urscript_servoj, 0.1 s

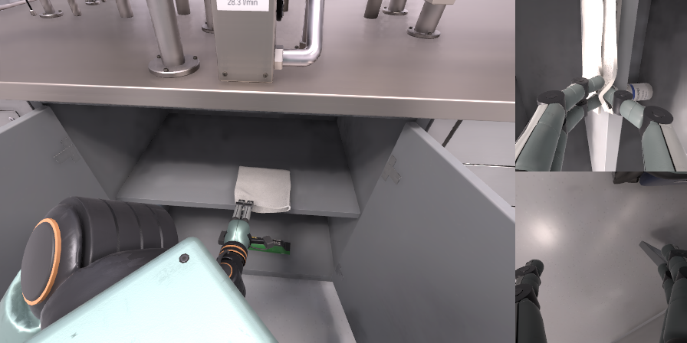R joints -13 0 126 0 -113 -90, 328 -238 288, 0 0 -100, 0 100 0, 126, tips 0 -75 146, 12 74 147, -12 74 147. L joints -46 6 136 -67 -48 76, 348 401 420, 73 65 -23, -17 -15 -97, 0, tips 0 11 146, 12 -4 147, -12 -5 147. Torso joints 195. Head 50 44. Camera 103 63 961, 46 55 -70, 76 -64 0
servoj([-0.2294, -0.0013, 2.2068, -0.0016, -1.9781, -1.5717]) # right
rq_move(0) # right
set_thumb([0.000, -0.075, 0.146]) # right
set_index([0.012, 0.074, 0.147]) # right
set_middle([-0.012, 0.074, 0.147]) # right
servoj([-0.7944, 0.0990, 2.3793, -1.1780, -0.8309, 1.3348]) # left
rq_move(255) # left
set_thumb([0.000, 0.011, 0.146]) # left
set_index([0.012, -0.004, 0.147]) # left
set_middle([-0.012, -0.005, 0.147]) # left
set_torso([0.195])
set_head([0.8701, 0.7692])

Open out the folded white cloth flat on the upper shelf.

servoj([-0.7932, 0.0994, 2.3793, -1.1755, -0.8327, 1.3327]) # left
set_thumb([0.000, 0.004, 0.141]) # left
set_index([0.012, -0.002, 0.143]) # left
set_middle([-0.012, -0.004, 0.144]) # left
